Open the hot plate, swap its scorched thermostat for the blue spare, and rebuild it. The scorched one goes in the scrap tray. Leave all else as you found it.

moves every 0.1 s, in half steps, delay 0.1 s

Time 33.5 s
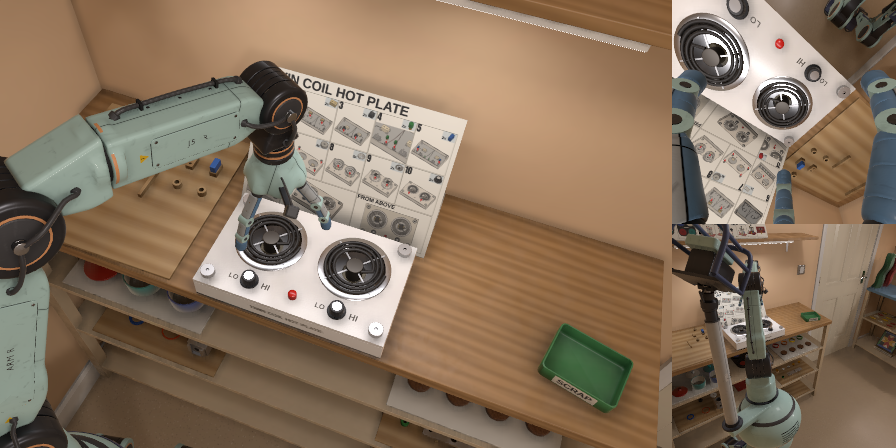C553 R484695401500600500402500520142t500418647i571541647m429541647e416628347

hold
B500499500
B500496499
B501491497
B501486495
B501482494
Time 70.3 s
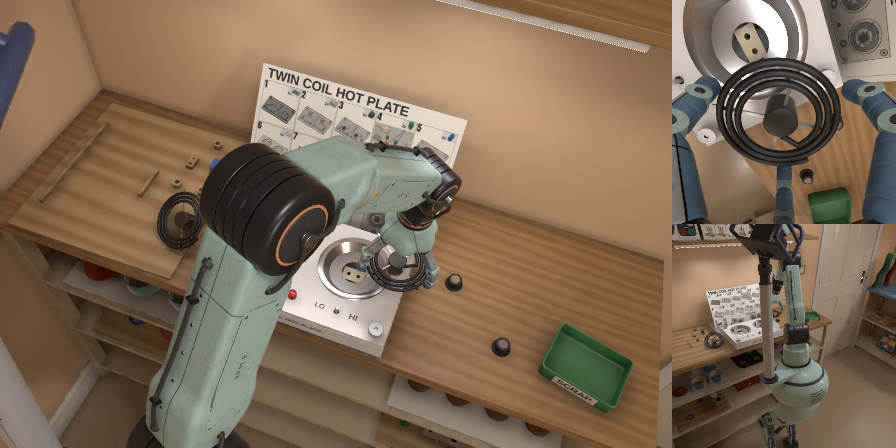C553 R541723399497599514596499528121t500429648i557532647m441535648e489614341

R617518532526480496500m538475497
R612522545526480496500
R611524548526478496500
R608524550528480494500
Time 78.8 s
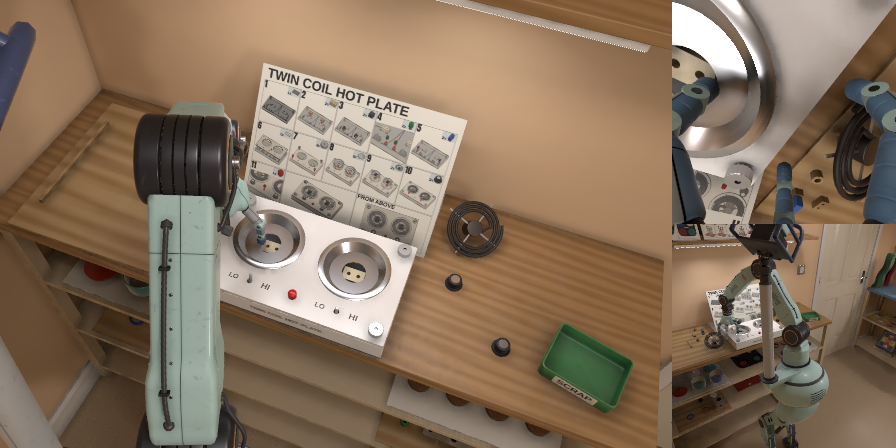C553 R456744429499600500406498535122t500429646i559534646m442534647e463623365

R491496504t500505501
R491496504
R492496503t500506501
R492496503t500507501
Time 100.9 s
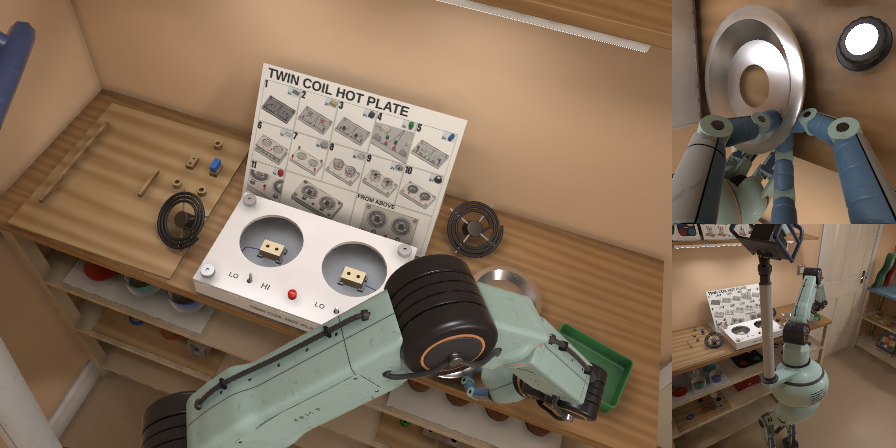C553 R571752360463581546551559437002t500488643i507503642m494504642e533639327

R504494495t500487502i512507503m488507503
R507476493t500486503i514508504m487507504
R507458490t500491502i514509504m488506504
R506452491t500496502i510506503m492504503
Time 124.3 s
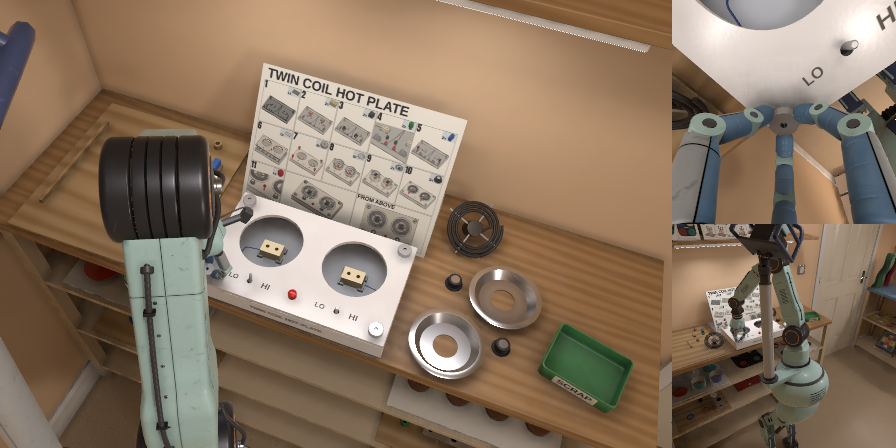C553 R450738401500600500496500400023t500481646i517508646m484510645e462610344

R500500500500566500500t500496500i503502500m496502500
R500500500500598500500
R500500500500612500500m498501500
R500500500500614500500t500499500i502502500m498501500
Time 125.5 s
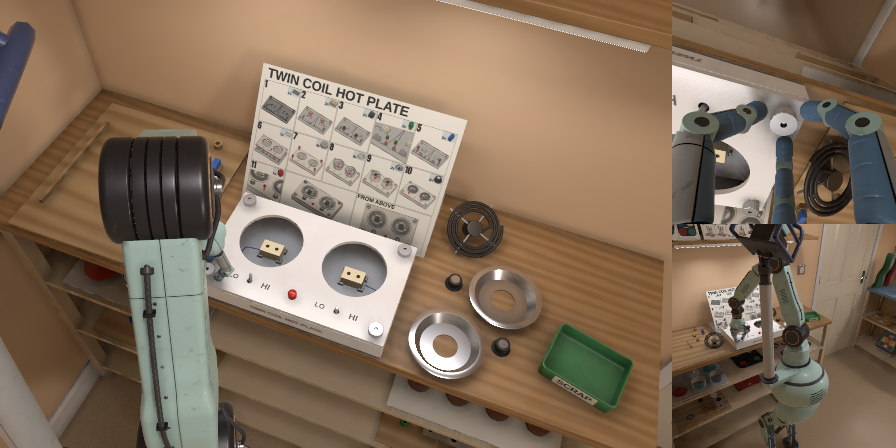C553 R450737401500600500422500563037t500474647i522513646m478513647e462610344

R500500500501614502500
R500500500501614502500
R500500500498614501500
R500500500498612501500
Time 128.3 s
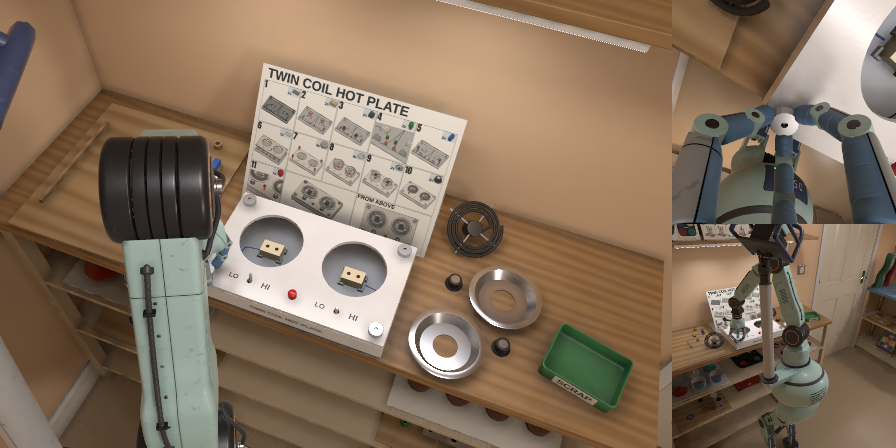C553 R450738401500600500598500481022t500481646i516510646m484509646e462610344

R500498500502386499500
R500498500502384499500
R500498500500384500500
R500498500500384500500
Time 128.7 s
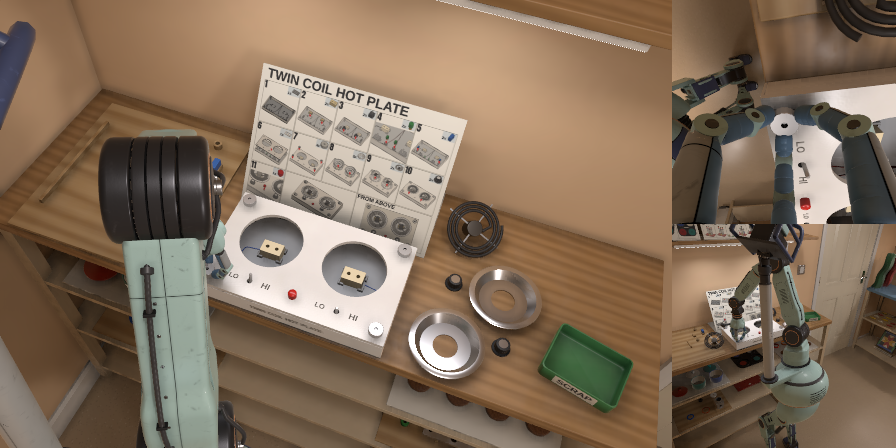C553 R450738401500600500577500563022t500482646i516510646m484509646e462610344

R500498500500384500500
R500498500500384500500
R500498500500384500500
R500498500502384499500
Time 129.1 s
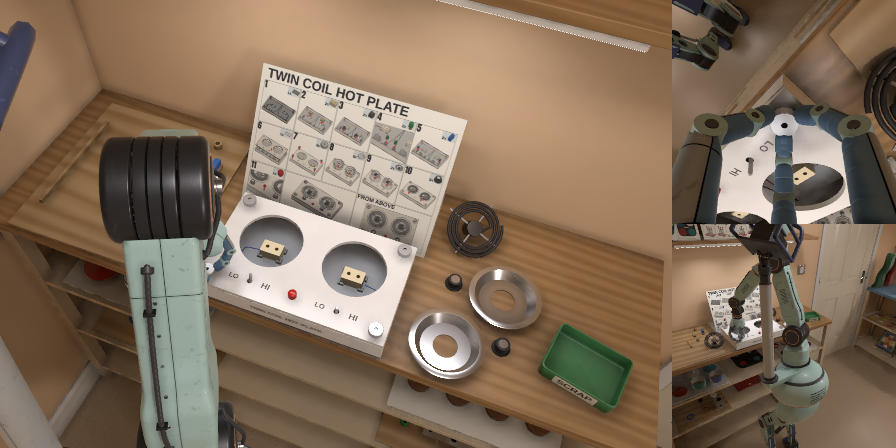C553 R450738401500600500501500600022t500482646i516510646m484509646e462610344

R500498500502384499500
R497498500499384498500
R497498500499384498500i483488489m519491489
R500498500500386500500
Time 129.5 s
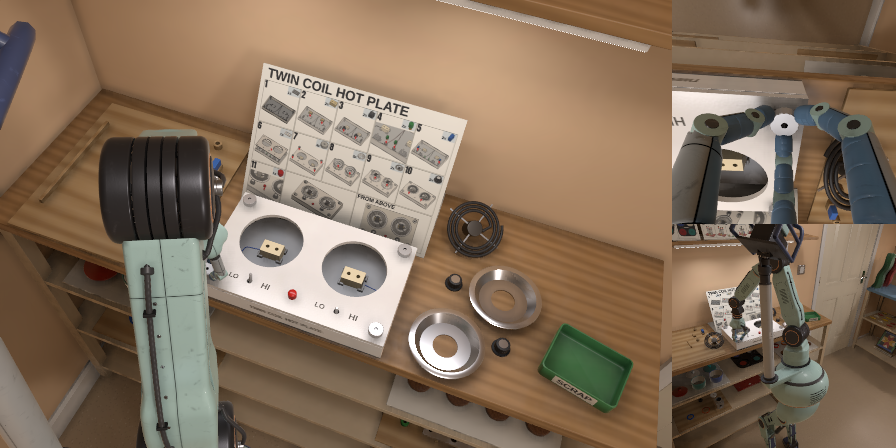C553 R450738401500600500423500564022t500481646i516510646m484509646e462610344

R500498500500384500500
R499498498500384500500
R499498498500384500500
R499498498502386499500
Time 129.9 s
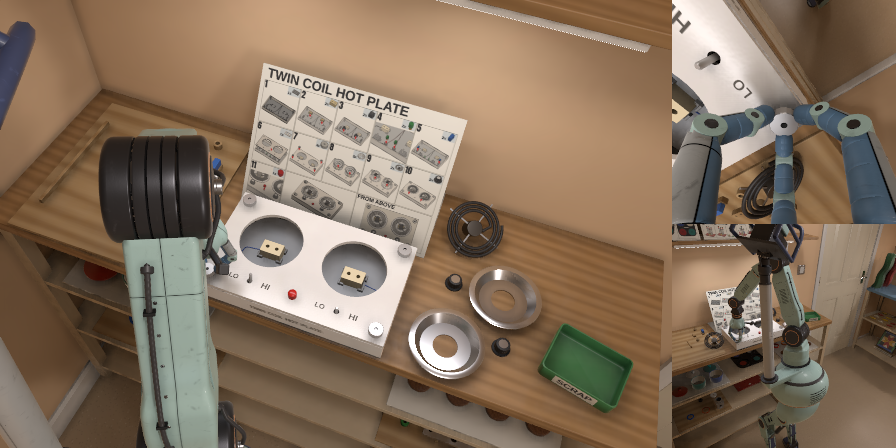C553 R450737401500600499402500482022t500481646i516509646m484509646e462610344

R499498498502384499500
R500498500500384500500
R500498500500384500500
R500498500500392500500
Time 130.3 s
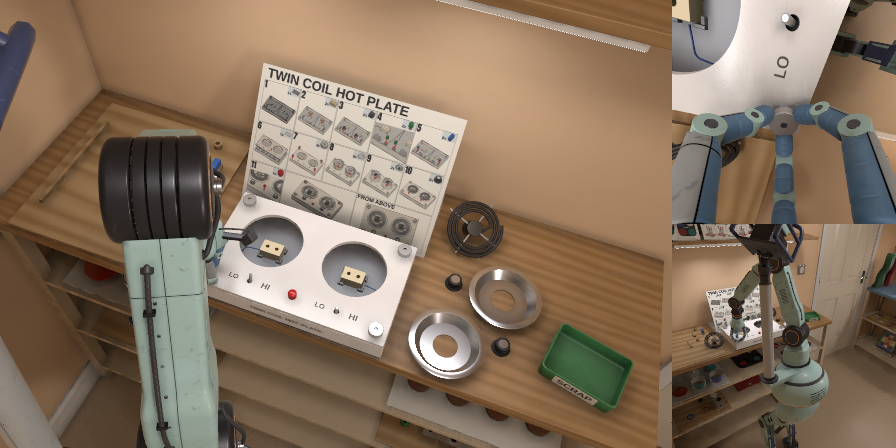C553 R450737401500600500451500413022t500481646i517509646m484509646e462610344

R500498500500432500500
hold
hold
hold
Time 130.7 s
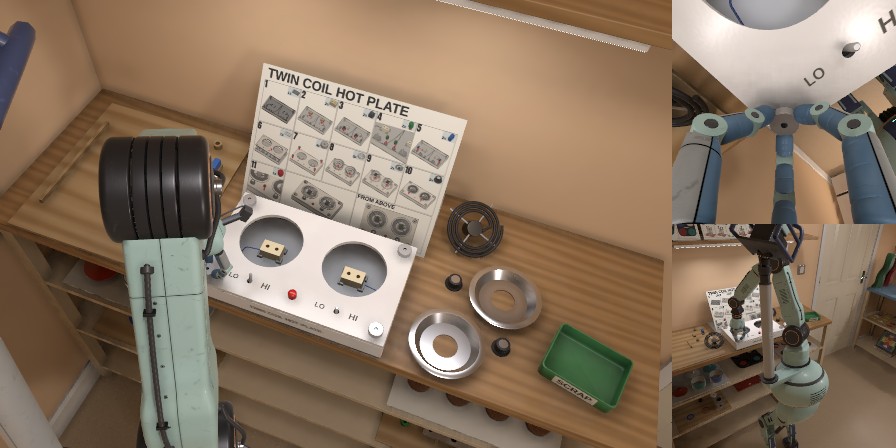C553 R450737401500600500500500400022t500481646i517509646m484510646e462610344

R500498500500504500500t500507497i491494496m509495496
R500498500500510500500t500499500i499500500m501500500
R500498500500520500500t500498500i502501500m498501500
R500498500500532500500t500496500i503502500m496502500
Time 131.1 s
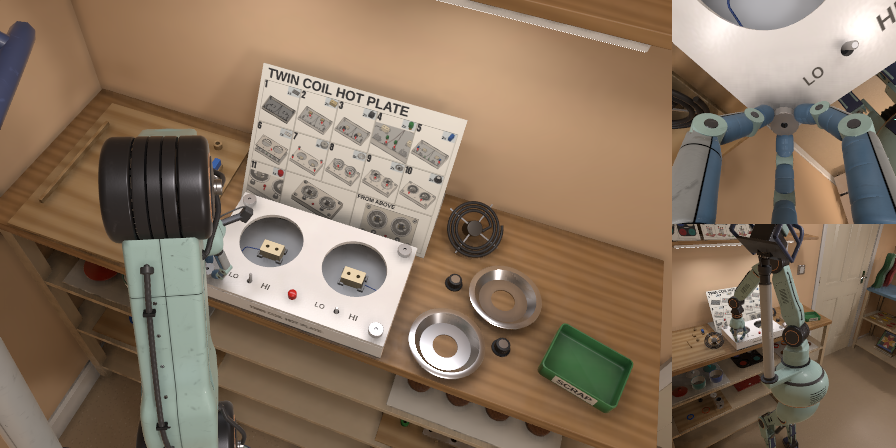C553 R450737401500600500496500400023t500481646i518509646m484510646e462610344

R500500500500562500500t500495500i504503500m494502500
R500500500500590500500t500495500i504503500
R500500500500602500500
R500500500500606500500
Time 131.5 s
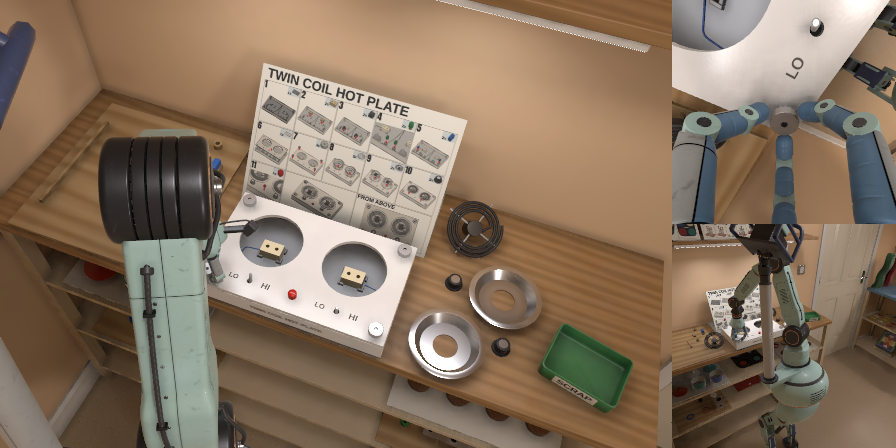C553 R450737401500600500453500412034t500475646i522512646m479512647e462610343

R499500498500606500500
R499500498498606501500
R500500500498606501500
R501500502500606500500
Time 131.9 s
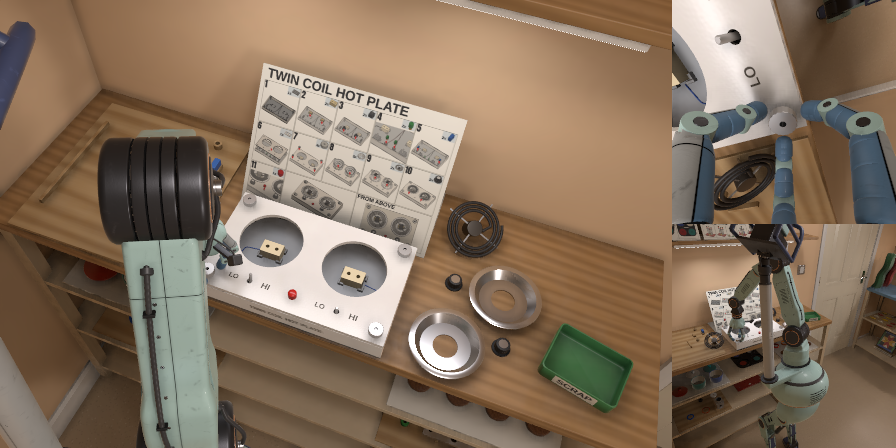C553 R449737401500600500404500472037t500474646i523513646m478513647e462610343

R500500500500606500500
R500500500500606500500
R500500500500606500500
R500500500500604500500
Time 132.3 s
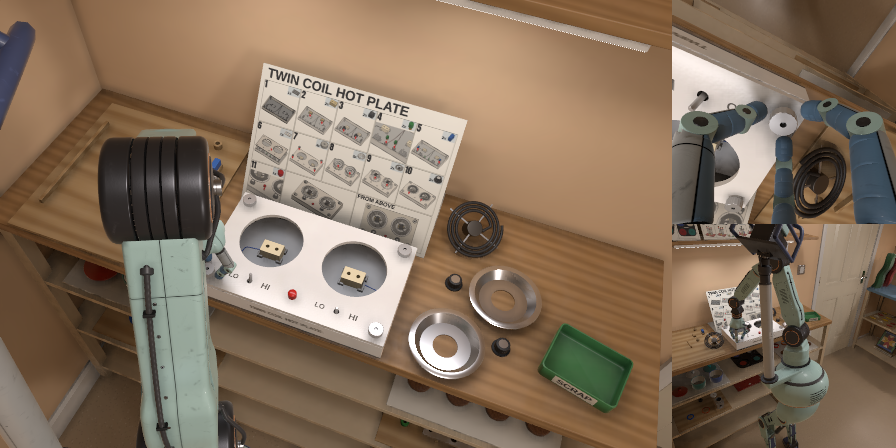C553 R450737401500600500414500550037t500474646i523513646m478513647e462610343

R500500500501606502500
R500500500501606502500
R502500499498606501500
R500500500498604501500
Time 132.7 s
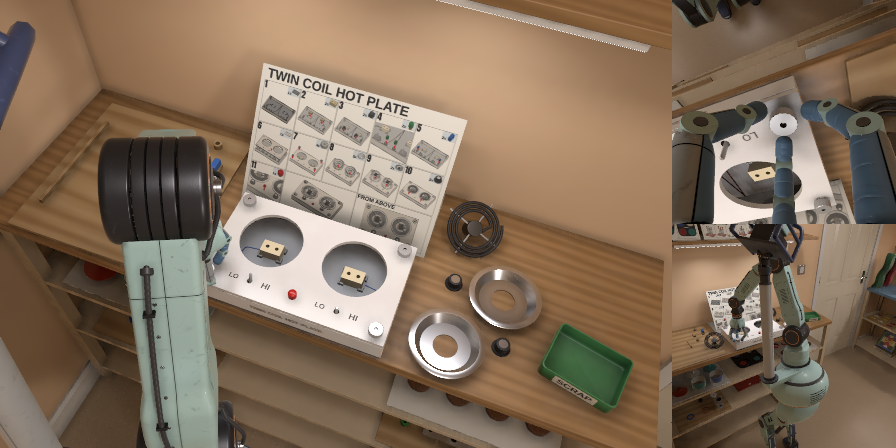C553 R450737401500600500476500597037t500474646i523513646m478513647e462610343

R500500500500604500500
R500500500500606500500
R500500500500606500500
R500500500500598500500
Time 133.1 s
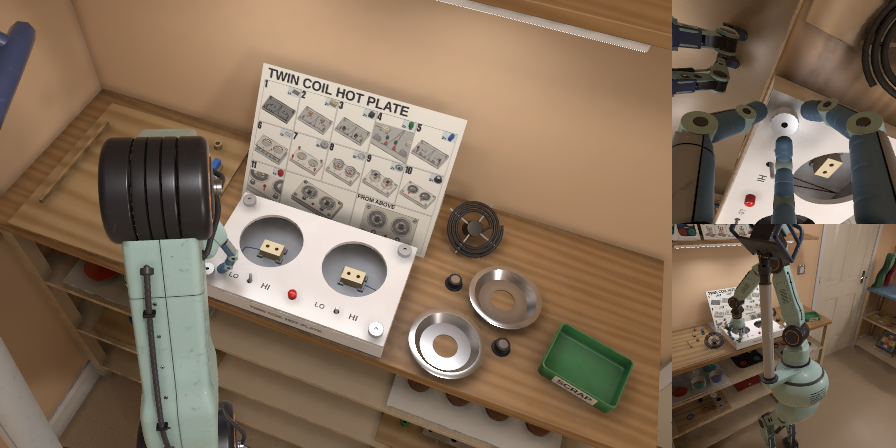C553 R450737401500600500553500585037t500474646i523513646m478513647e462610343

R500500500500560500500
R500500500500522500500
hold
hold
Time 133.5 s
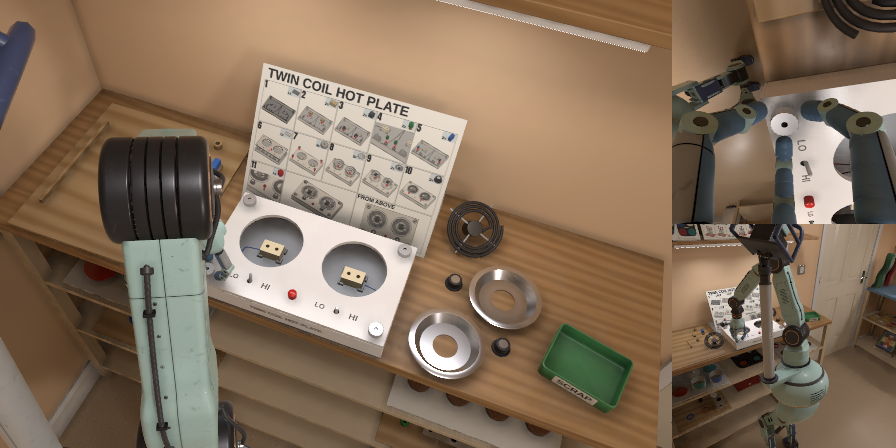C553 R450737401500600499586500551037t500474646i523513646m478513647e462610344

R500500500501496502500t500505500i495498500m505497500
R500500500503492500500t500511500i490495500m510494500
R500500500502488499500t500511500i490495500m510494500
R500500500500476500500t500501500i498499499m503499499
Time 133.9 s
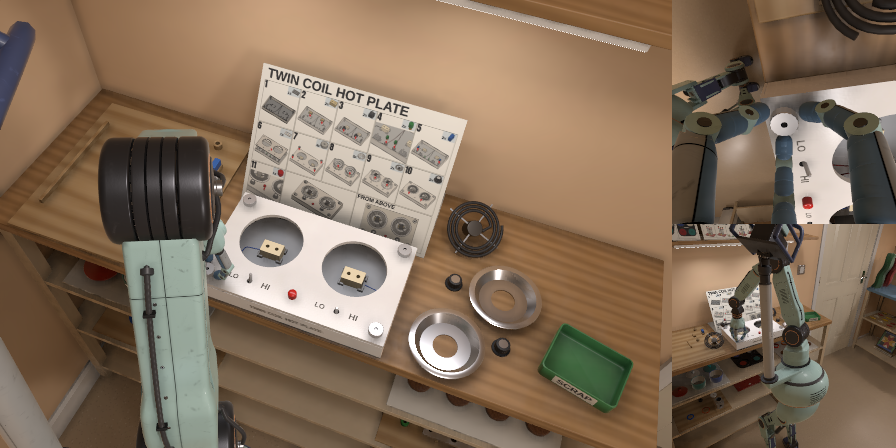C553 R450737401500600500585500553028t500478646i520511647m481511647e462610343

R500502500500444500500t500504497i494496496m508496495
R501502502500410500500t500508494i488492492m514492491
R500500500499396498500t500511494i486491492m516492491
R498498501500394497500t500512495i485491492m517491491
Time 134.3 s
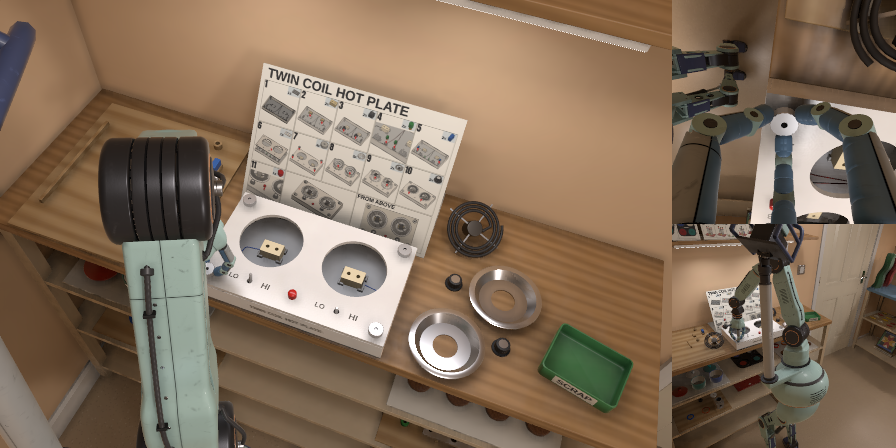C553 R450737401500600500556500583023t500481646i517510646m483509646e462610343

R498498501502392499500t500513494i484490491m518491490
R500498500500392500500t500514494i483489490m520490489
R500498500500394500500
R500498500500392500500
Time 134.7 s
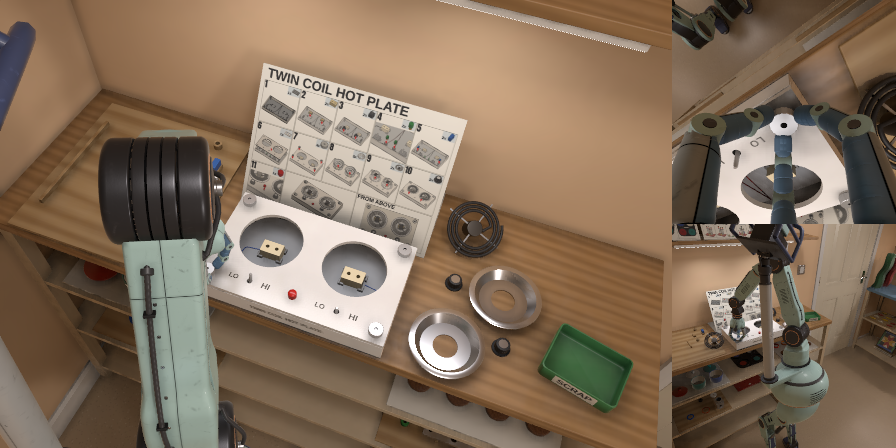C553 R450737401500600500479500598022t500481645i516510645m483509646e462610343

R500498500502392499500
R500498500500392497500
R500498500500392497500
R500498500500392500500
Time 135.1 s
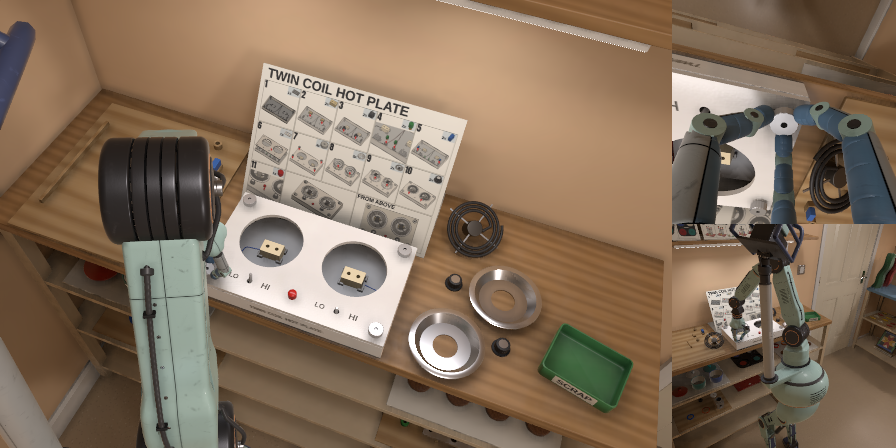C553 R450737401500600501414500552022t500481646i516509645m484509646e462610343

R500498500500394500500
R500500500500392497500
R499500498500392497500
R499500498500394500500t500514493i482491490m518489489
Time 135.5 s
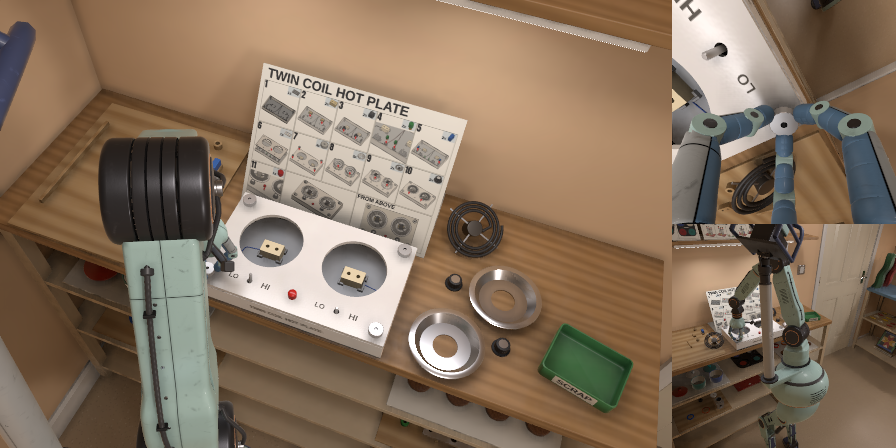C553 R450737401500600500404500473022t500481646i517509645m485509646e462610343

R500500500500394500500
R501500502502394499500
R500500500502392499500
R500498500500400500500
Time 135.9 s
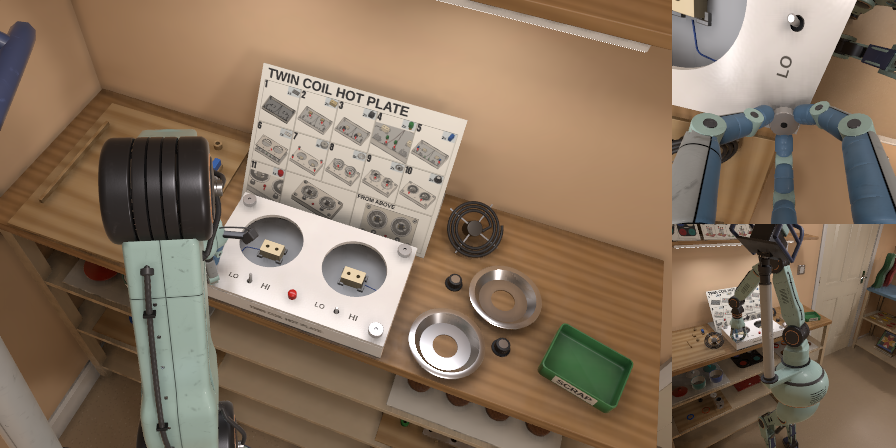C553 R450737401500600500454500411022t500481645i517509645m484509646e462610343

R500496500499438498500
R500494500500478500500
hold
R502498499500500500500
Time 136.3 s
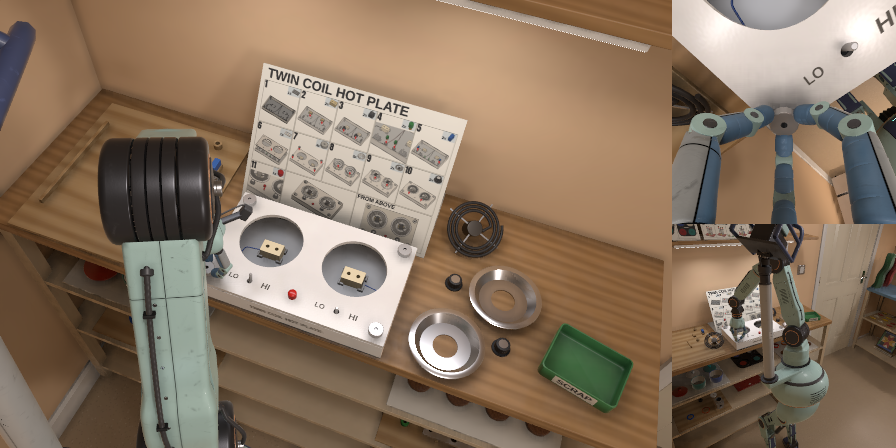C553 R450736401500600500500500400022t500481645i517509645m484509646e462610343

hold
hold
R498488501
R494476502m517489489
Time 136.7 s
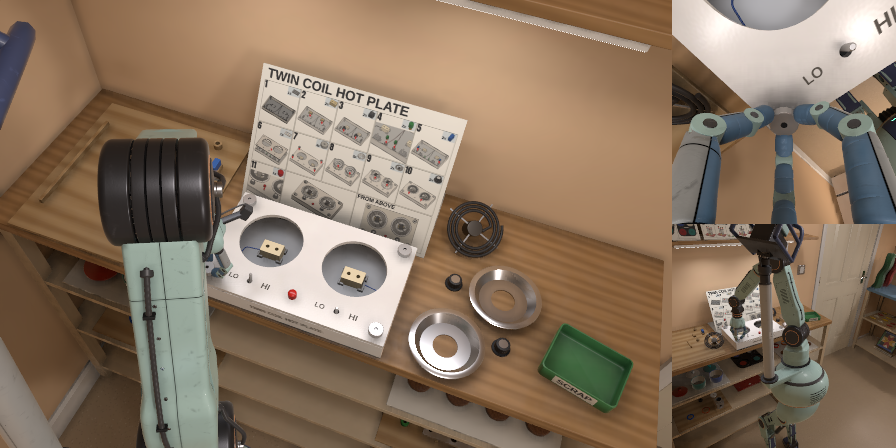C553 R450736401500600500500500400022t500481645i517509645m484509646e462610343

R480470507
R461470514
R433494524
R413524530
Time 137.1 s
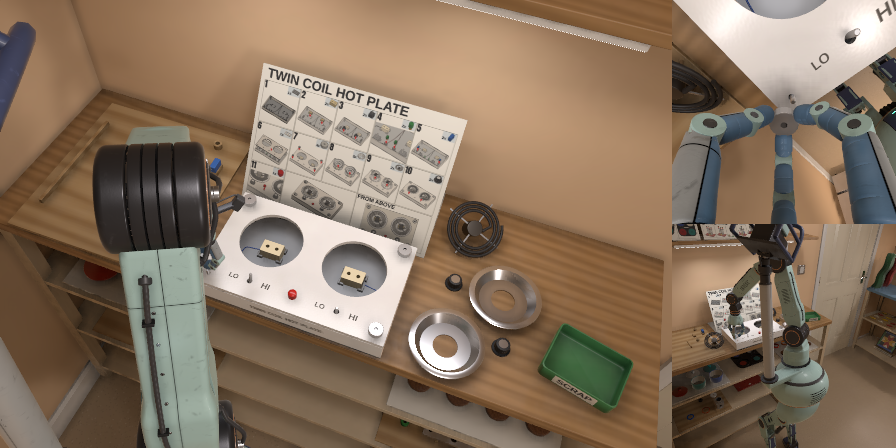C553 R445730402500600500500500400022t500481645i517509645m484509646e461609340

R410546533
R417558528
R444564518
R471564511
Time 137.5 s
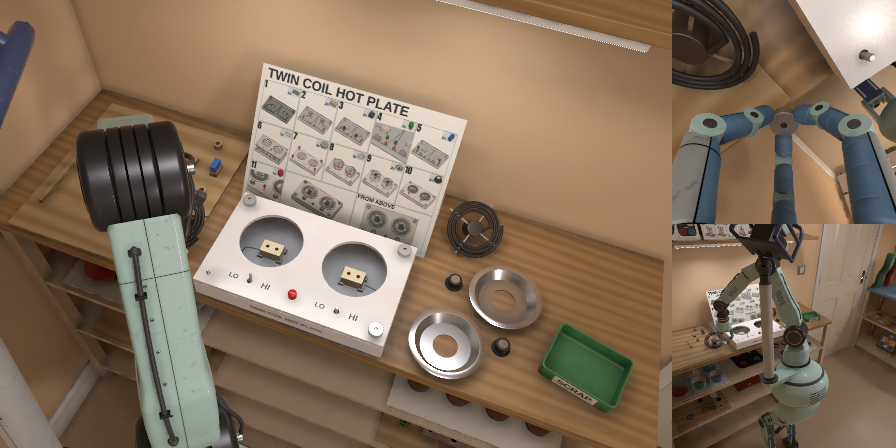C553 R427739409501600500500500400022t500481645i517509645m484509646e452615353

R489546505
R497524502
R500510500
hold
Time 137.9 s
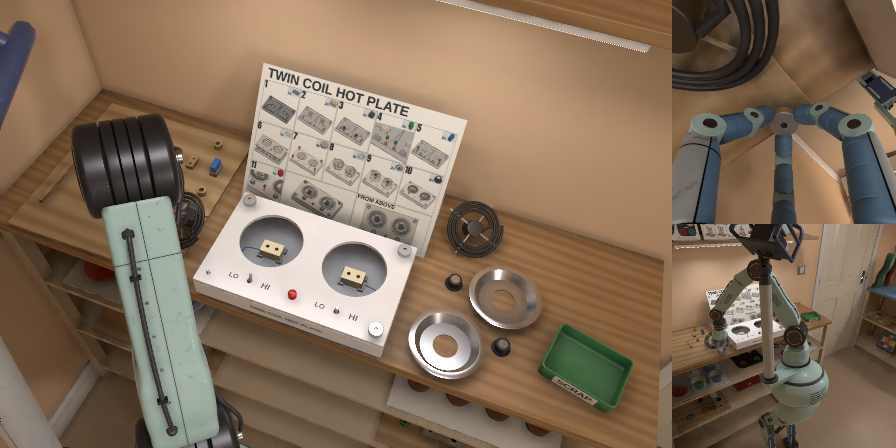C553 R423749410500600500500500400022t500481645i517509645m484509646e448620360

hold
hold
Rt500507497i491495496m509494496
R500502500t500501500i499500500m501500500
R500500500t500498500i502501500m498501500
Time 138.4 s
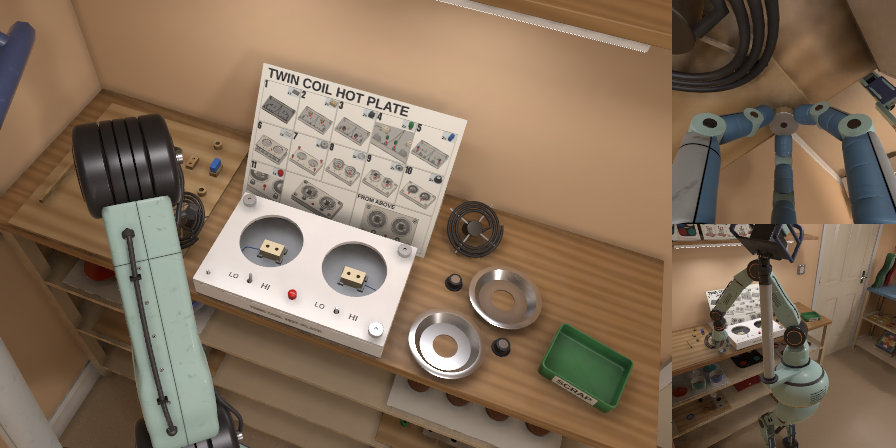C553 R423749410500600500500500400023t500481646i517509646m484509646e448620360

R502496499t500496500i503502500m497502500
R502482499500504500500t500492500i507504500m492504500
R504466499500512500500t500491500i507504500m492505500
R511458502500536500500t500495500m494504500
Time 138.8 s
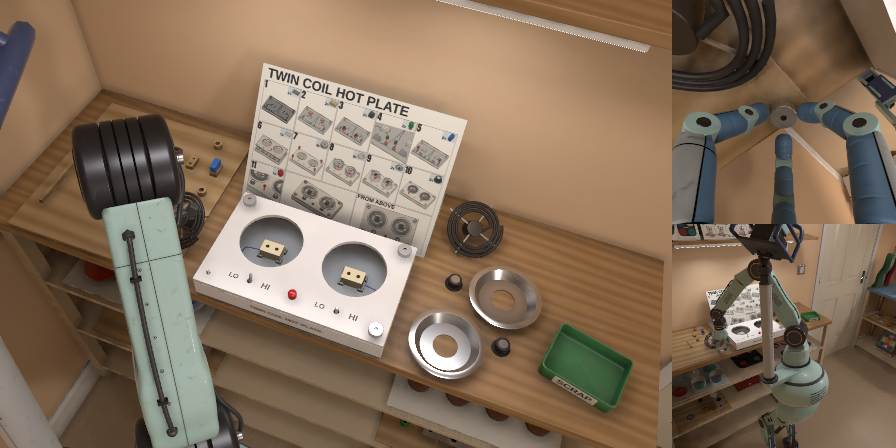C553 R423747410500600500498500400034t500474646i522512646m479512646e449619359

R522462504500560500500
R531470505500580500500
R535480504498592501500t500500501i500500501
R535484504498596501500
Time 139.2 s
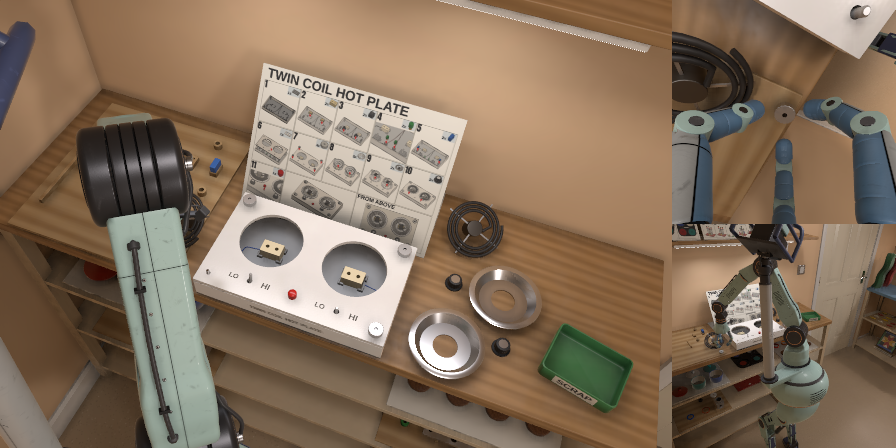C553 R428739411500600501450500413043t500471646i526514646m474515646e452616354

R535484504500598500500
R535484504500598500500
R536484506500596500500
R535484507498598501500
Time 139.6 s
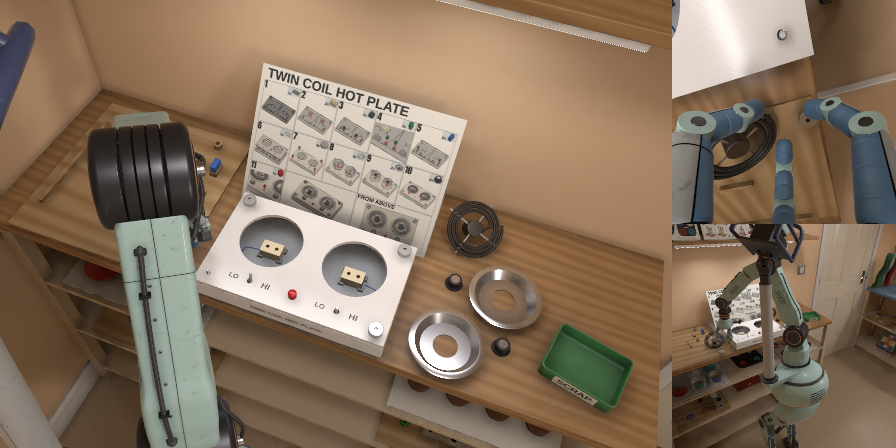C553 R436736412500600501405500470043t500471647i525514647m474515646e456614351

R533486508498598501500
R530488511500596500500
R528490514500596500500
R525492517500598500500
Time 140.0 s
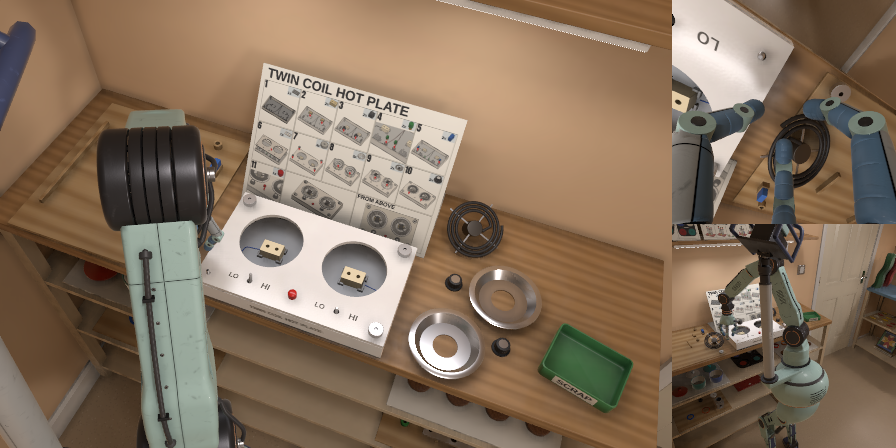C553 R443733414500600501409499542043t500471647i525514647m474515646e459613350

R526494518498598501500
R524494520498596501500
R524494520500598500500
R523494518500598500500
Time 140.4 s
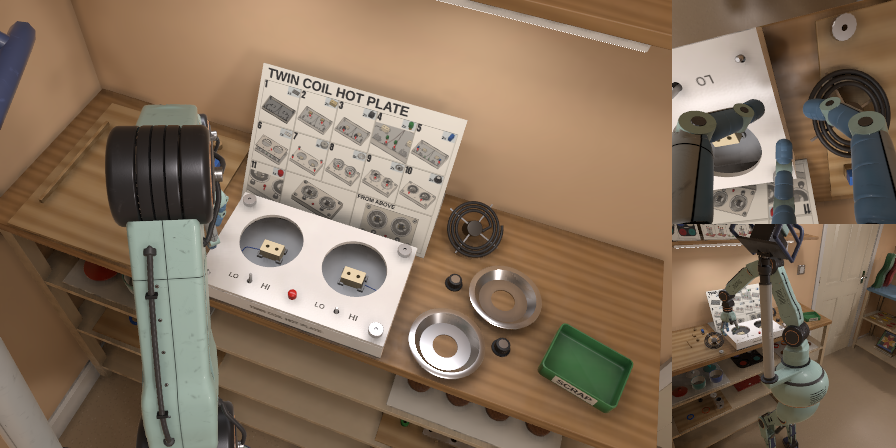C553 R448731418500600500462500592043t500471647i525514647m474515646e461614351

R524494520500598500500
R524492520500598500500
R524492520500598500500
R524494520501598502500
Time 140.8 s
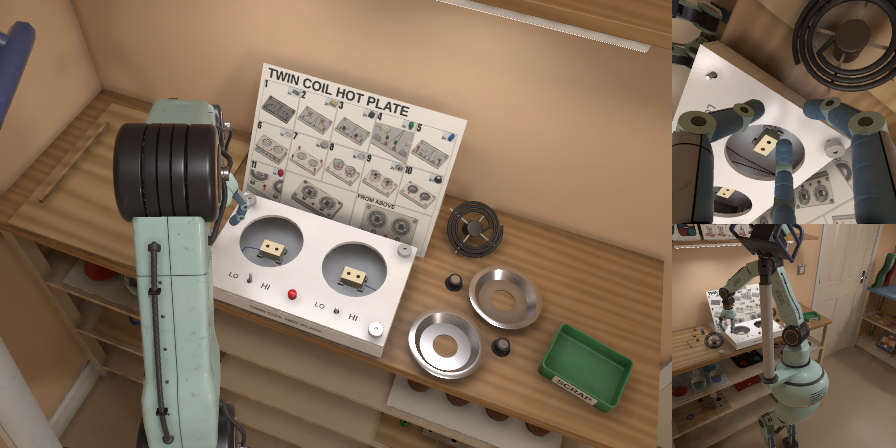C553 R454730422500600500535500594043t500471647i525514647m474515646e462615353

R524494520501598502500
R521496522500598500500
R519498526500598500500
R517500530500598500500
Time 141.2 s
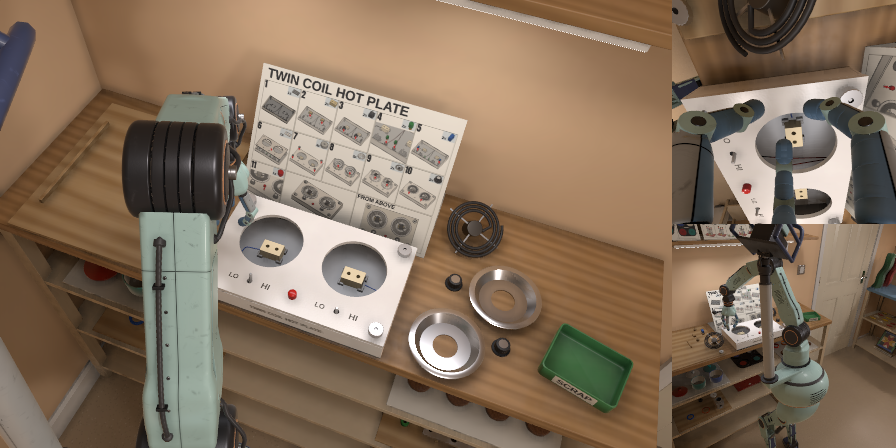C553 R458729427500600500589500545043t500471647i525514647m474515646e464616355

R513500532500598500500
R512502533501596502500
R512502533501598502500
R512502533500598500500
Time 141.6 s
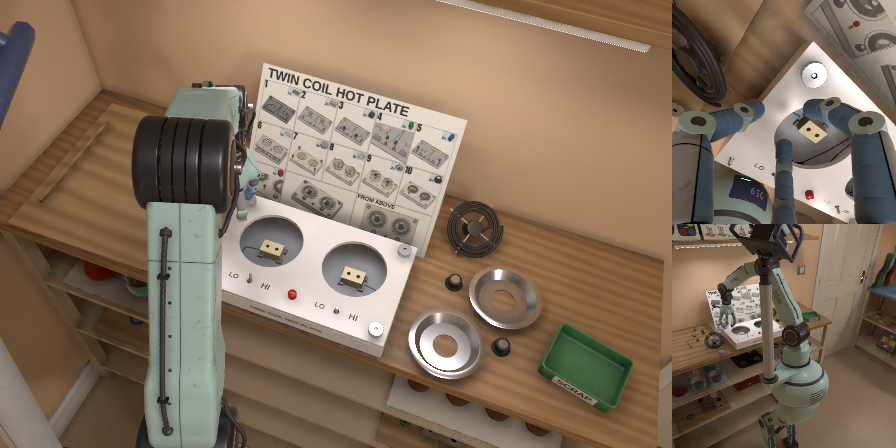C553 R462729434500600500596500473043t500471647i525514647m474515646e465619360

R512502533500596500500
R512502533500594500500
R512504531500590500500
R509502523501570502500
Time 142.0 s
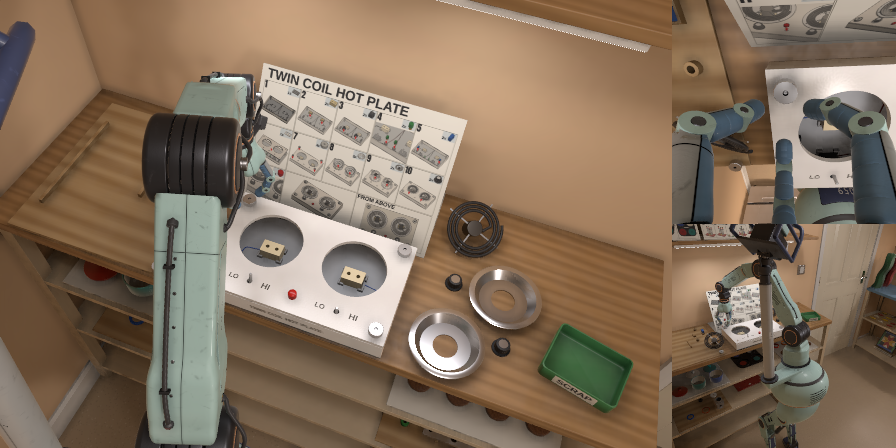C553 R464729442500600500554500416043t500471647i525514647m474515646e465623365

R505502516501548502500
R503500508500524500500
hold
hold
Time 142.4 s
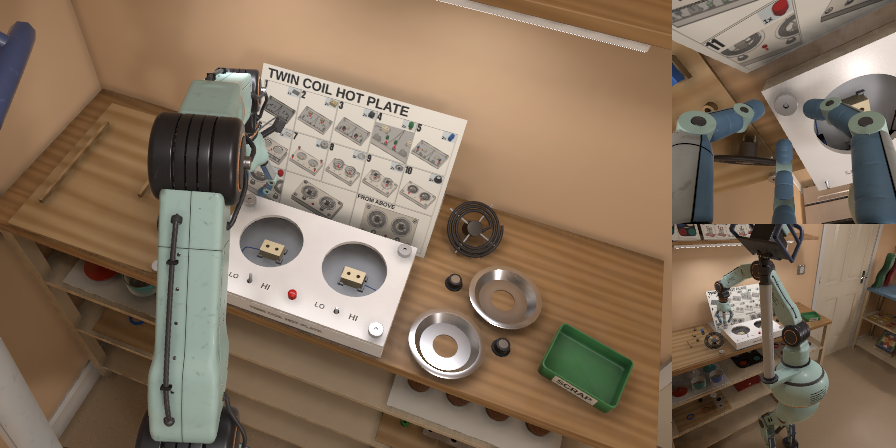C553 R465729445499600500526500403043t500471647i525514647m474515646e466625368

R500500500502500499500
hold
R497500500500500500500
R500504500
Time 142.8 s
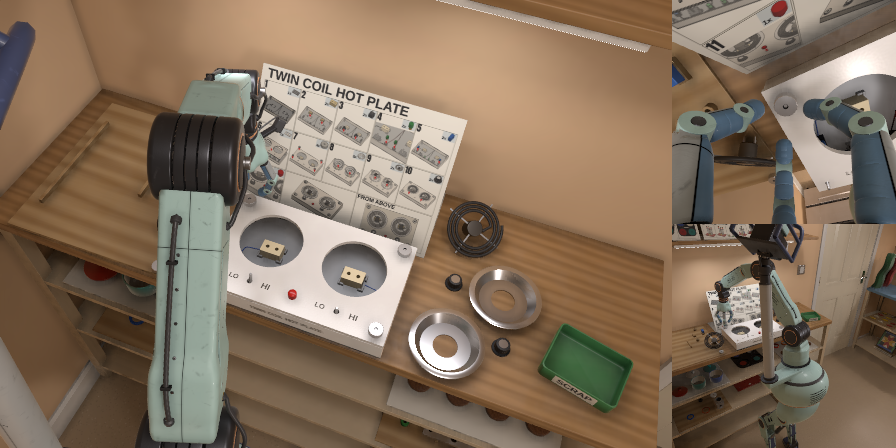C553 R465730445500600501525501403043t500471647i525514647m474515646e466625368

R503520500
R503538500
R503540500
R503532500
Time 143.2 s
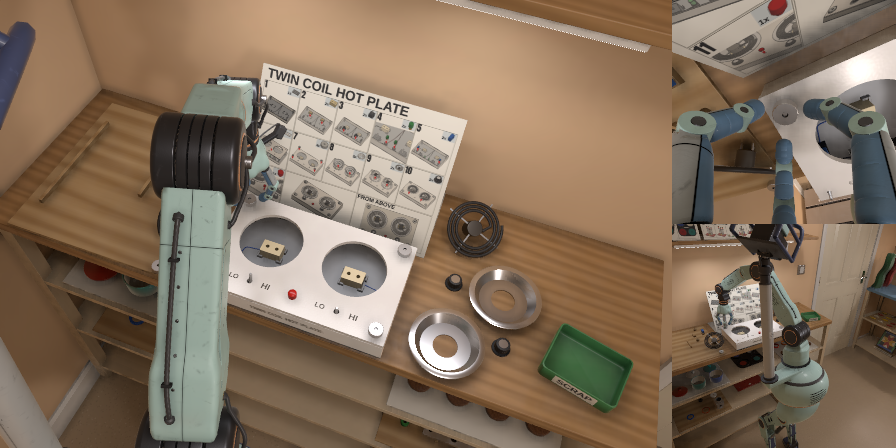C553 R466735445500600500526500403043t500471647i525514647m474515646e466627369

R502518499
hold
hold
R500498500499498498500t500507500i494497500m505497501
R500498500499494498500t500513500i489494500m510494501
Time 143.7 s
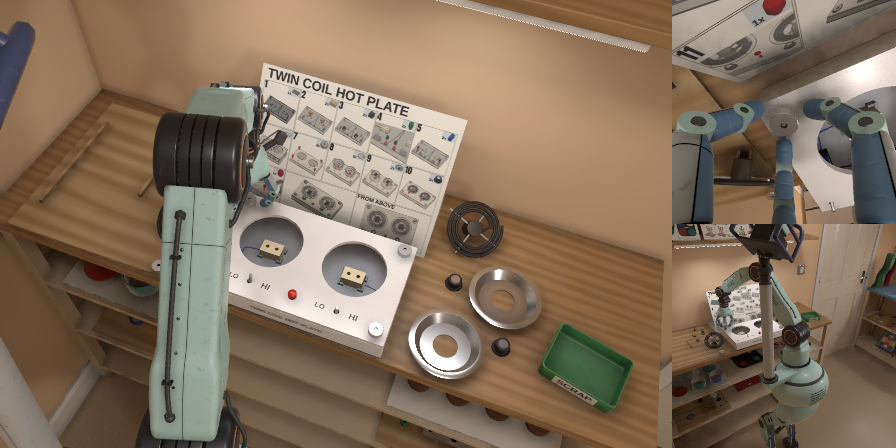C553 R466738445500600500526500403043t500471647i525514647m474515646e466628371

R498500501500488500500t500513500i489494500m510494500
R497500500500478500500t500506499m511494499
R499500498500442500500i498499499m503498499
R500500500500404500500t500508496i491494495m510495495
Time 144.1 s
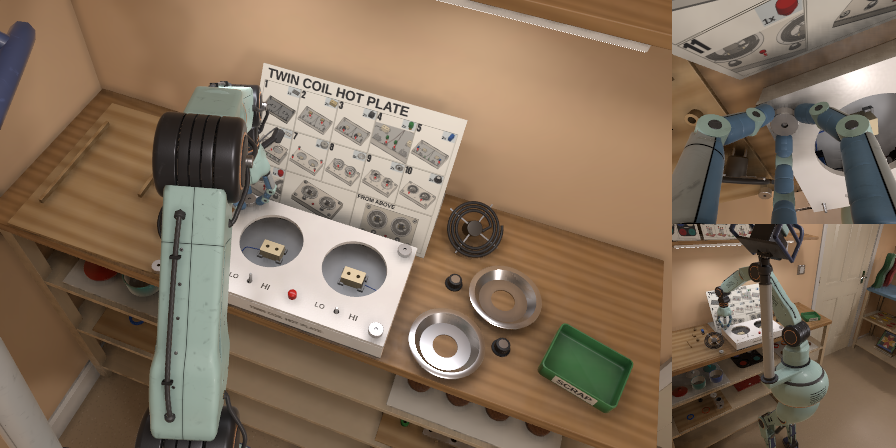C553 R466738445500600500535500406024t500481648i517510648m482510648e466628371

R500500500500388500500t500515493i483489489m517492490
R500500500499384498500t500519491i479485486m522490487
R500500500499384498500t500518491
R500498500500384500500i481486488
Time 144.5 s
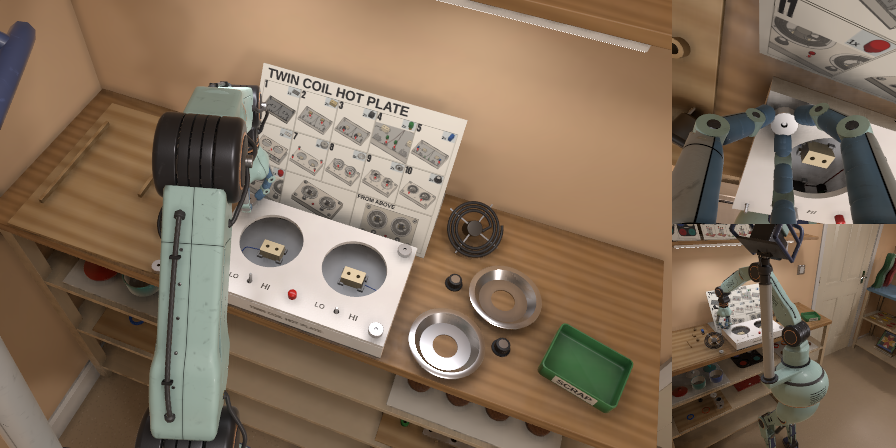C553 R466738445501600500591499459022t500482647i516510647m483509647e466628371

R502498499500384500500
R503498500500384500500t500517492
R501498502500384500500
R501498502500386500500
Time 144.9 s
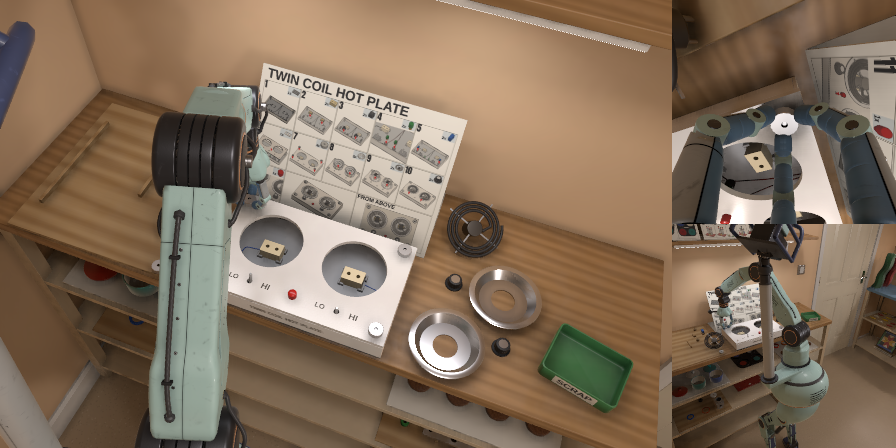C553 R466738444500600500590500544021t500482647i516510647m483509647e466628371

R501498502500384500500
R501498502499384498500
R501498502499384498500i481485487m521491488
R501498502500384500500
